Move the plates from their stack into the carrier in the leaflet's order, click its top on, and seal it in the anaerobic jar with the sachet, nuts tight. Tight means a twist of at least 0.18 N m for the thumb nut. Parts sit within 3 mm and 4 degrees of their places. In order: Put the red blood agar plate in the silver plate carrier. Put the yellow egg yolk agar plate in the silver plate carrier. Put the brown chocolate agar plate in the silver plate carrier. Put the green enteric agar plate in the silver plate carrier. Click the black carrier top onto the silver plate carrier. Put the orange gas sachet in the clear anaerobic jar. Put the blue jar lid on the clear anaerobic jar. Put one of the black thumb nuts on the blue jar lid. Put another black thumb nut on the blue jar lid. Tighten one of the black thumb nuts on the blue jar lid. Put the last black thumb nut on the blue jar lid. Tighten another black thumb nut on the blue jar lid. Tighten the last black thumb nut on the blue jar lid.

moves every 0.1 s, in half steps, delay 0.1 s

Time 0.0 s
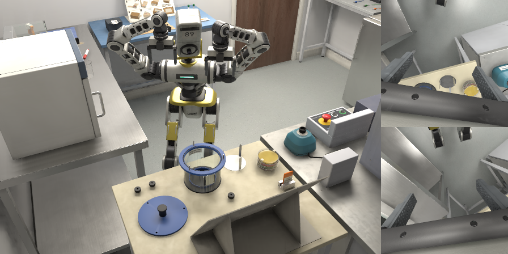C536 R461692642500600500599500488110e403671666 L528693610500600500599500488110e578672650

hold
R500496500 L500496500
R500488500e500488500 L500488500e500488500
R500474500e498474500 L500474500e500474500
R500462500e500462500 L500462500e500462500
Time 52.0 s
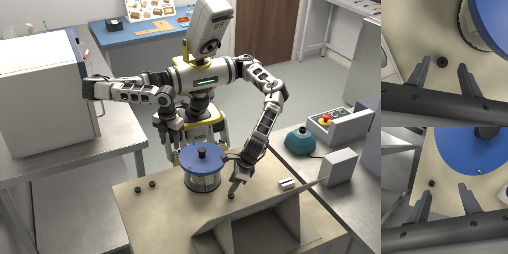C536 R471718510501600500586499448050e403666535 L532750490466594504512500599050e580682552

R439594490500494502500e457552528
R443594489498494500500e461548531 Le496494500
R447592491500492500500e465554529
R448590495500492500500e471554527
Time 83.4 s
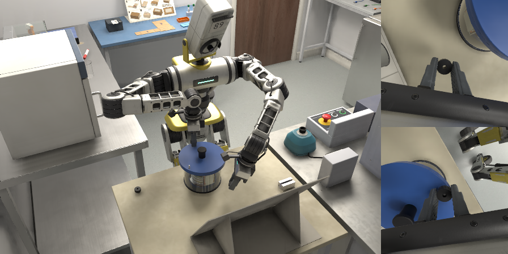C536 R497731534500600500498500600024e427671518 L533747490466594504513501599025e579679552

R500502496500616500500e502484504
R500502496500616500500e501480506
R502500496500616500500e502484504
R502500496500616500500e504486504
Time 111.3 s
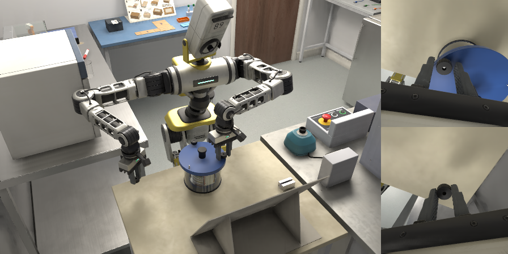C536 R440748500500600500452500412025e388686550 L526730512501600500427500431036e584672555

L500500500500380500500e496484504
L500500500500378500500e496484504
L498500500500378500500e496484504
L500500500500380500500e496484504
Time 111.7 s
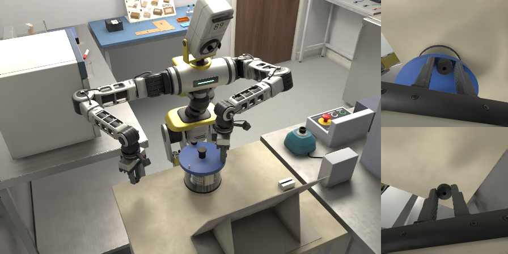C536 R440748499500600500452500412025e388687550 L526730512501600500509500400036e583668556

L500500500500380500500e496482504
L500500500500380500500e496480504
L498500500500380500500e494480503
L498500500500380500500e491480505
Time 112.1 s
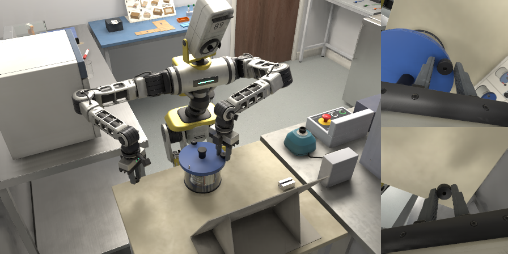C536 R440748500500600500452500412025e388686550 L526730512500600500583500445036e582664556

L500500500500378500500e491480507
L500500500500378500500e491478507
L500498500500380500500e491476507
L500500500500380500500e489476507
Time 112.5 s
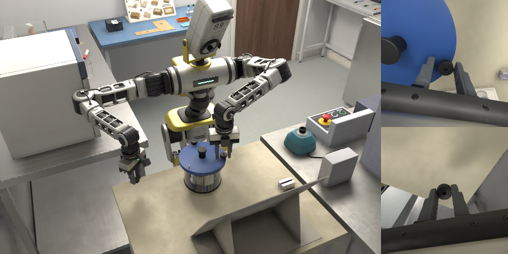C536 R440748499500600500452500412025e388686550 L526730512500600501595500531036e580659557

L500500500500380500500e487476509
L502500500498380500500e487476509
L502500500498380500500e485474509
L500500500500388500485e483476508
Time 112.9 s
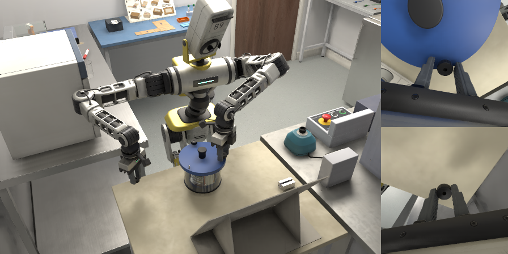C536 R440748499500600500452500412025e388687550 L526731512500600500536500593036e577654559

L498500500500428500500e487484505
hold
L500500500
L500500500500508500494
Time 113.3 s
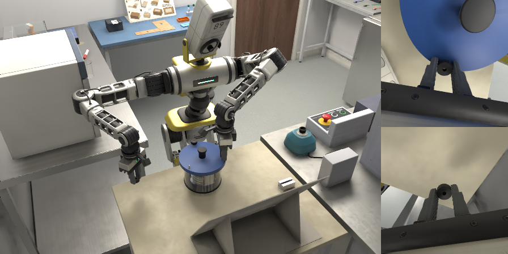C536 R440748499500600500452500412025e388686550 L526730512500600500493500600025e575652560

L500500500500548500500
L500500500500590500500
L500500500500610500500e517524494
L500500500500614500500e513522493
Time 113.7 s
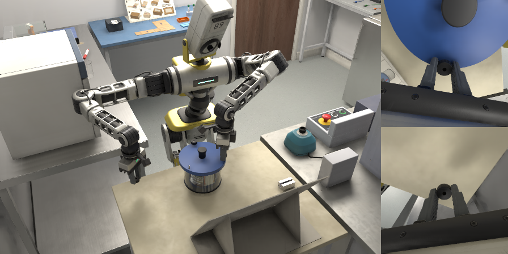C536 R440748499500600500452500412025e388687550 L526730512500600500537500593025e578656559

L498500500500616500500e513522493
L498500500502616500500e513524493
L498500500502614500500e511524493
L498500498500614500500e509522493
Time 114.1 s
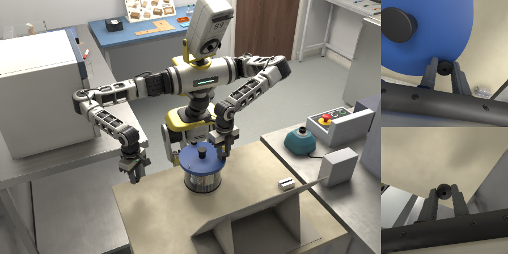C536 R440748499500600500452500412025e388687550 L527731513500600500594500533025e581661557

L498500498500616500500e509522495
L498500498500616500500e507522495
L498500500500614500500e507520495
L496500500500614500500e505518494
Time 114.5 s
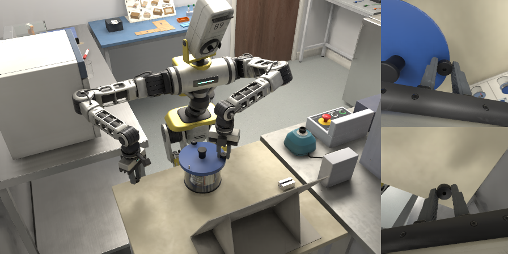C536 R440748500500600500452500412025e388687550 L527731512500600500587500450025e583665556

L496500500500616500500e503518494
L496500500500616500500e502518496
L496500500500616500500e502516496
L496500502500614500500e500516496
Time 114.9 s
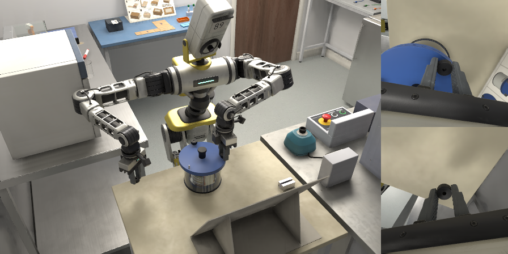C536 R440748499500600500452500412025e388687550 L527731512500600500520500402025e584669556

L496500502500614500500e500514496
L496500502502616500500e500514496
L496500502502616500500e500514496
L496500502500616500500e500514496
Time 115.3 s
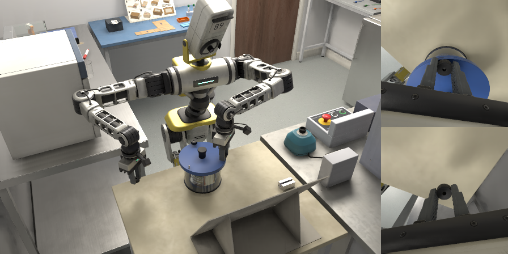C536 R440748499500600500452500412025e388687550 L527731512501600500439500421025e585672555

L496500502500616500500e500514498
L496500502502616500500e500512498
L496500502502614500500e500512498
L498500502500614500500e500510498
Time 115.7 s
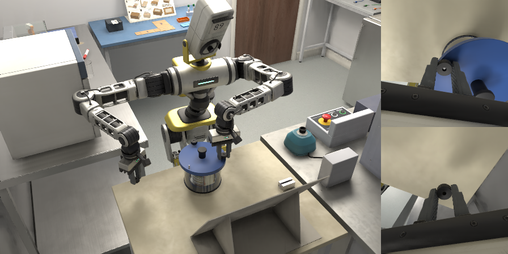C536 R440748499500600500452500412025e388687550 L527731512501600500400501494025e585675554

L498500502500616500500e502510498
L498502504500608500500e502508498
L498502504500568500500
L498500502502526500500
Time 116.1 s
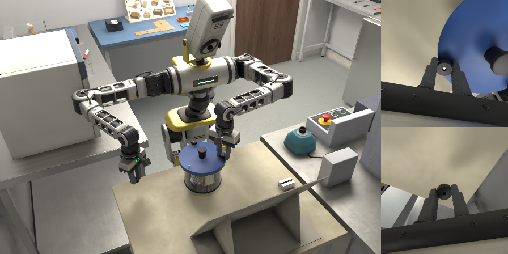C536 R440748499500600500452500412025e388687550 L526731512500600499425501567025e585677554

hold
hold
L498500502500498500514
L498500502500498500511
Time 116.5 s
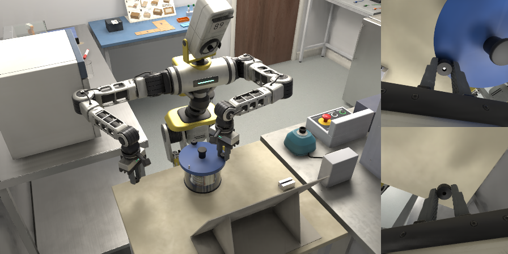C536 R440748499500600500452500412025e388687550 L526731512500600499429501570025e585677554

hold
hold
L502502500500492500500
L502500500500452500500
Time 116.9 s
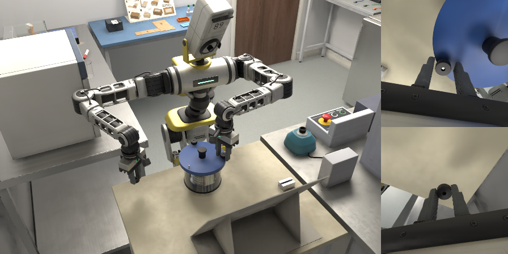C536 R440748499500600500452500412025e388687550 L526731512500600499428501569036e585677554

L500500500500408500500
L500500500500384500500e498488502
L500500500500380500500e498484502
L500498500500382500500e498486502
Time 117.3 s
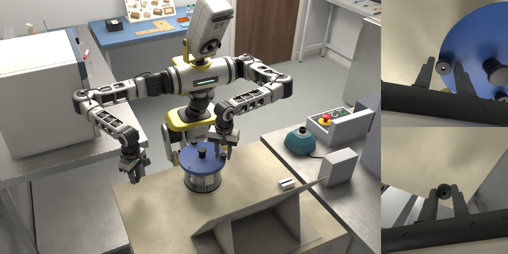C536 R440748499500600500452500412025e388687550 L526731512500600500400500509036e585675554

L500500500500382500500e498486502
L500500500500380500500e498488502
L500500498500380500500e498486502
L500500500500382500500e498486504
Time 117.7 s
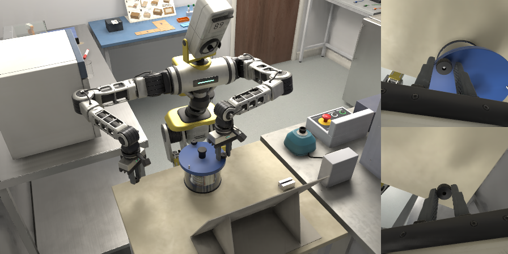C536 R440748499500600500452500412025e388686550 L526731512501600500430500429036e584672555

L500500500500382500500e496486504
L500500500500380500500e496486504
L498498500500380500500e496484502
L500500500500382500500e496482502
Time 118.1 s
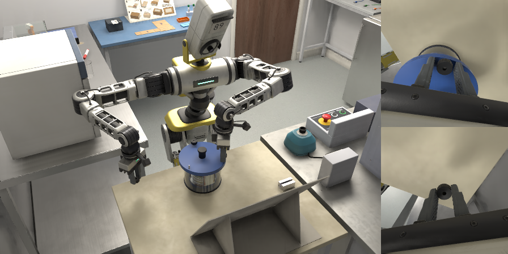C536 R440748499500600500452500412025e388687550 L526731512500600500511500401036e584669555

L500500500500382500500e496482504
L500500500500380500500e493482505
L500498500500380500500e493482505
L500500500500382500500e493480505
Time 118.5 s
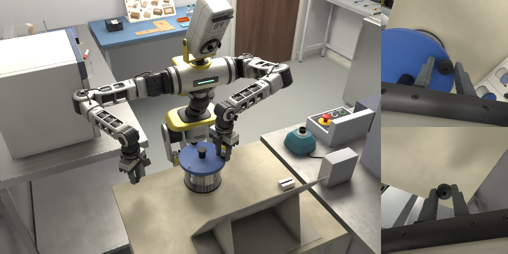C536 R440748499500600500452500412025e388687550 L526731512500600500584500446036e582665556

L502500500500382500500e493480505
L500500500500380500500e491478505
L500498500500380500500e489478505
L500500500500382500500e489478507
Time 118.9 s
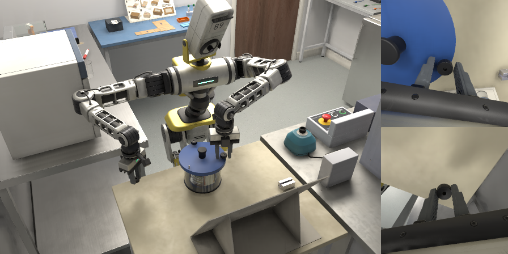C536 R440748499500600500452500412025e388687550 L526731512500600500595500531036e580660557

L500500500500382500500e487478507
L500500500500382500500e485476507
L500500500498380500500e485474509
L500500500500380500500e483474508
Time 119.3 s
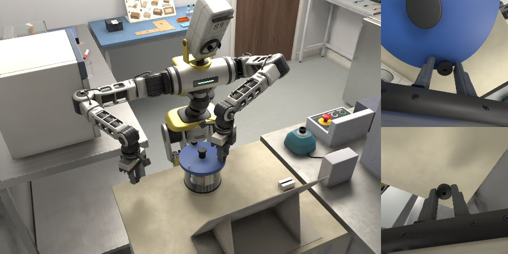C536 R440748499500600500452500412025e388687550 L526731512500600500537500593036e577655559

L500500500500390500486e483476508
L502500500500430500500e489484507
hold
L502500500500496500495
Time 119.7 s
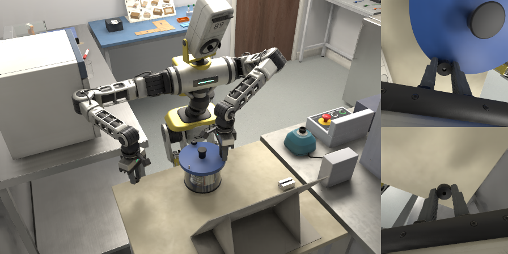C536 R440748500500600500452500412025e388687550 L526731512500600500474500596025e575652560

hold
hold
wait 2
L500500502500550500500
L500500502500598500500
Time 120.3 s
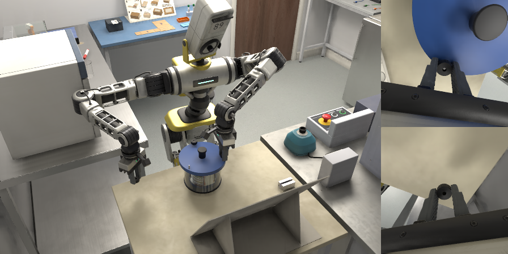C536 R440748499500600500452500412025e388687550 L526731512500600500487500599025e575653560

L500500502500616500500e519524492
L500500500500618500500e515522493
L500502500500618500500e515524493
L500502500500618500500e515526493
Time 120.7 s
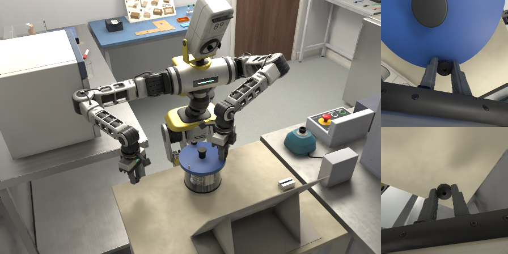C536 R440748500500600500452500412025e388687550 L526731512500600500567500574025e579658558

L500502498500618500500e513524493
L500502498500618500500e511524493
L500500498500618500500e511522493
L498500498500618500500e509522495
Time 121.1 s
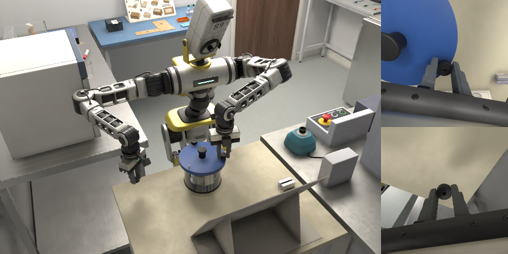C536 R440748500500600500452500412025e388687550 L527731513500600500600500495025e582663557

L498500498500618500500e505520494
L496500498500618500500e505520494
L496500498500618500500e505518494
L496500500500618500500e504518496
